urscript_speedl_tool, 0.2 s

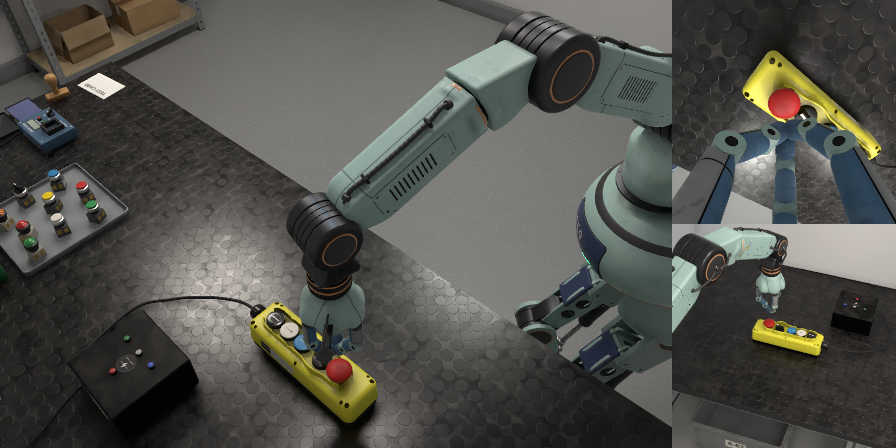R -52 798 518, -1 100 -1, -82 0 58, 0, tips 0 -3 146, 6 4 147, -6 5 146. Camera 947, -5 72 70, 100 7 0

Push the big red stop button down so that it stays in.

speedl(in_tool([-0.040, -0.016, -0.111, 0.00, 0.00, 0.00]), a=5)
rq_move(211)
set_thumb([0.000, -0.310, 0.120])
set_index([0.300, 0.175, 0.160])
set_middle([-0.295, 0.170, 0.155])
